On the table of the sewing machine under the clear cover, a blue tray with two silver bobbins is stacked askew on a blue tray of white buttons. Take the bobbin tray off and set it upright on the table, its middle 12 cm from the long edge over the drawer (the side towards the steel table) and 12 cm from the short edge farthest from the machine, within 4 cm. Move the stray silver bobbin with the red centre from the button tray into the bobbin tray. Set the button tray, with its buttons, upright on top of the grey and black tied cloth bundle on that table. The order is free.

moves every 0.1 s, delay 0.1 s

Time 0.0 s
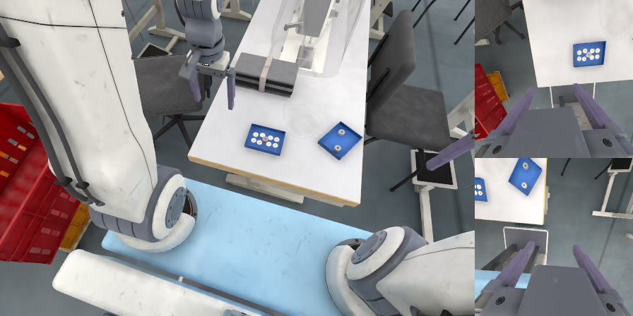C562 R604598294500600500596500471080e557498252 L485613351501600500596499471080e470501298

hold
R498506506500502500500
R496515516500505500460
R494525528500509500460
R492533537500512500470
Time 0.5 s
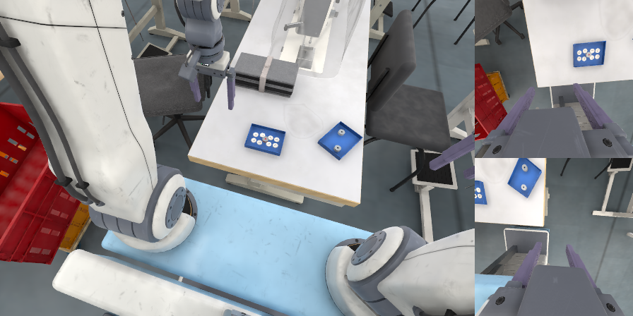C562 R604601297500600500595500468040e558498254 L485613351501600500596499471080e471501298

R491538543500514500500
R489542546500515500500
R489543548501515500500
R489543549501515500500
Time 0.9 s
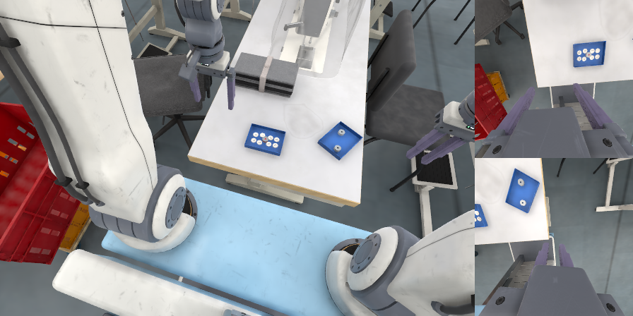C562 R600614311500600499588500453020e566501266 L485613351501600500596499471080e470501298

R490543549501516500500
R489544549501516500500
R489544548501515500500
R489542547501515500500
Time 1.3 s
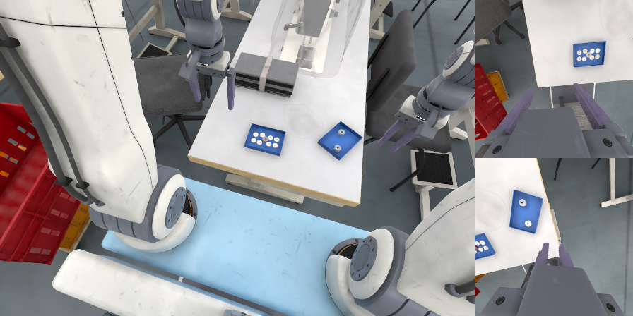C562 R597628327500600499579500438020e573508284 L485613351501600500596499471080e470501298

R490538541501513500500
R492534533501511500500
R494528522501508500500
R497522512
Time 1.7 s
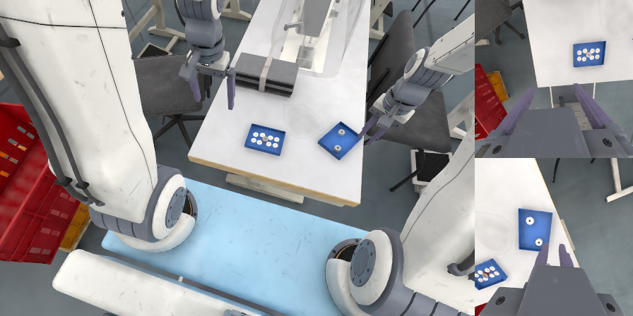C562 R593641341500600500569500427020e575519299 L485613351501600500596499471080e470501297

R499514505
hold
R500503501
hold
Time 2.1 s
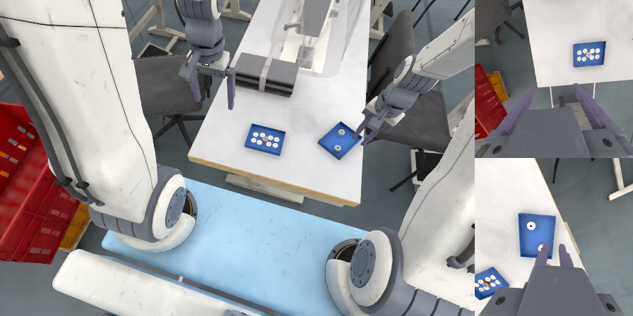C562 R593646343500600500567500425020e576523303 L485613351501600500596499471080e470501298

hold
hold
R500510500
R500520500
R500527500
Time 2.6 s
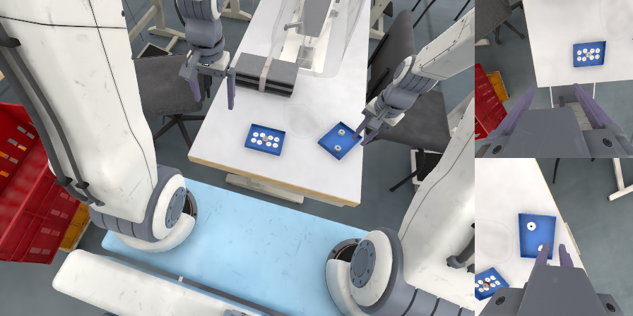C562 R593648343500600500567501426020e577525305 L485613351501600500596499471080e471501298

R500527500
R500522500
R500517500
R500511500
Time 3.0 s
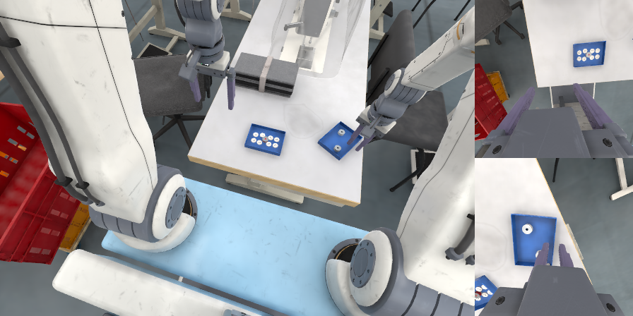C562 R593656343500600500567500426020e579530309 L485613351501600500596499471080e471501298

R500507500
hold
hold
hold
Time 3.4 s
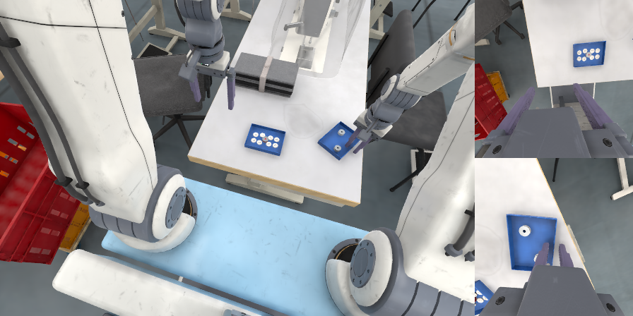C562 R593659343500600500567501426020e579531310 L485613351501600500596499471080e470501298

R500500499500500500480
hold
hold
hold
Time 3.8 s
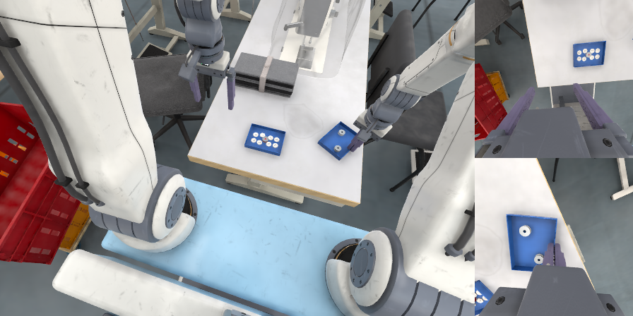C562 R593659343500600500567501426001e579531310 L485613351501600500596499471080e470501298

R500496500
R500489500
R500482500
R500478500
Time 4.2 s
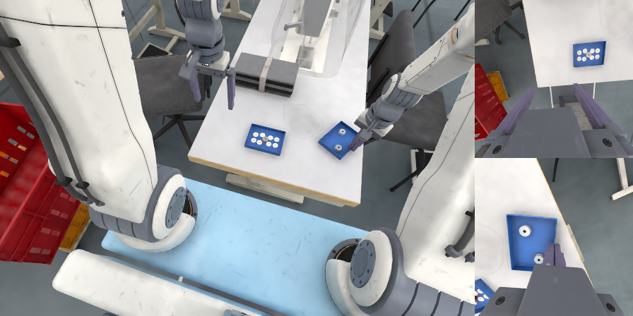C562 R593657343500600500567501426001e579530309 L485613351501600500596499471080e470501298

R500481500
hold
hold
hold
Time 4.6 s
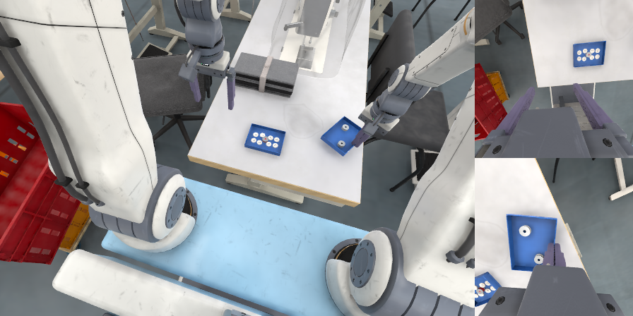C562 R593651343500600500567501426001e577526306 L485613351501600500596499471080e471501298

hold
R494500491
R486500481
R479501470
R475501465
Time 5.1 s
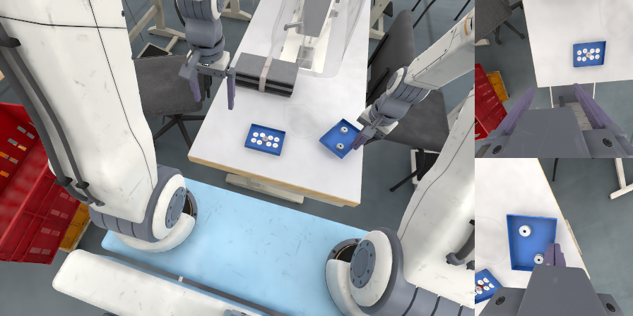C562 R589651338500600500567501426001e576524305 L485613351501600500596499471080e470501298

R474503463
R475506464
R479512471
R485516479
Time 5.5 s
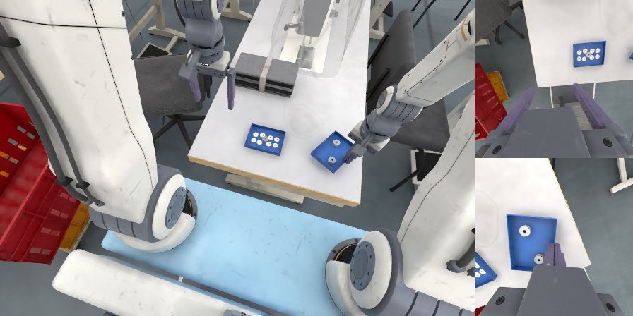C562 R582653327500600501567501426001e573521303 L485613351501600500596499471080e471501298

R492517489
R496515495
R499510498
hold
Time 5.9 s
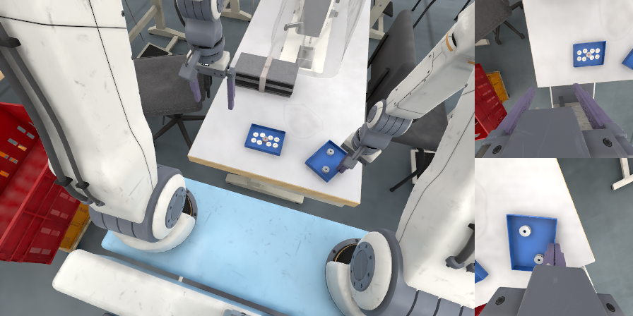C562 R579658323500600500567500425001e573523305 L485613351501600500596499471080e471501298

R500501500
hold
hold
R500501500500500500519 L510508500500512500500
L521516500500524500460
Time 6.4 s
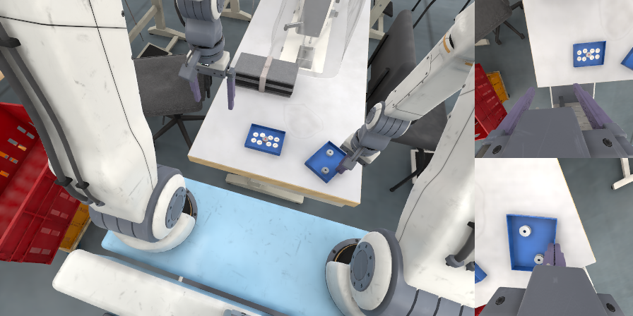C562 R579659323500600500567501426001e573524306 L485613351501600500596499471080e471501298

L530522500500534500460
R500498500 L533524501500538500471
R500491500 L533524501500539500500
R501483500 L533525501500539500500
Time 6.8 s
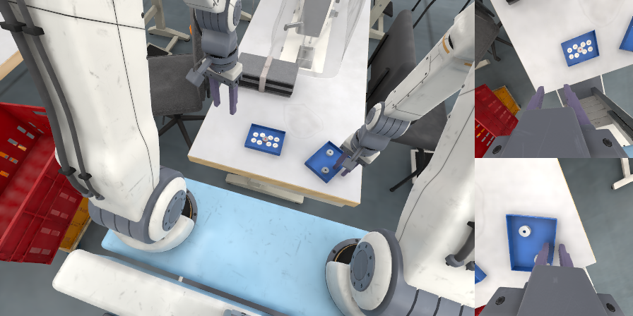C562 R579659323500600500567501425020e573524306 L493619351501600500582499442036e475503303

R504474497 L533524501500539499500
R509467494 L533524501500539499500
R518464487 L534524501500539499500
R528463480500500500540 L534525501501538500500
